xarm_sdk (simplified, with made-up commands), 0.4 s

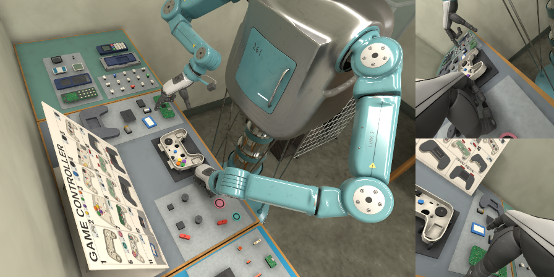R 329 -161 68, 0 1 -100, 95 -31 0, 72, tips 15 -12 123, 15 105 124, 6 44 74. L 368 143 -4, 0 0 -100, -9 100 0, 6, tips 17 -31 106, 18 -62 108, 6 -43 74. Base. Camera 687 462 756, -44 -49 -76, -84 52 15
right.set_servo_cartesian([329.3, -161.0, 68.4, -180.0, -0.4, 71.8])
right.set_gripper_position(637)
right.move_thumb(15.2, -12.3, 123.0)
right.move_index(15.1, 105.5, 123.7)
right.move_middle(6.1, 43.9, 74.5)
left.set_servo_cartesian([367.7, 142.6, -3.9, 180.0, 0.1, -174.7])
left.set_gripper_position(55)
left.move_thumb(17.3, -31.4, 105.9)
left.move_index(17.9, -62.1, 107.7)
left.move_middle(6.4, -43.2, 73.6)
base.move(0.0, 0.0, 0.0)

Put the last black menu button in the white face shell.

right.set_servo_cartesian([329.4, -161.1, 68.6, -180.0, -0.4, 71.8])
right.move_thumb(15.0, -11.9, 123.1)
right.move_index(15.0, 105.7, 124.2)
right.move_middle(6.1, 43.9, 74.4)
left.set_servo_cartesian([367.7, 142.9, -3.9, 180.0, 0.1, -174.7])
left.set_gripper_position(13)
left.move_thumb(17.3, -32.5, 106.1)
left.move_index(18.2, -57.8, 107.9)
left.move_middle(6.4, -43.3, 73.8)
base.move(-0.2, 0.2, 0.0)
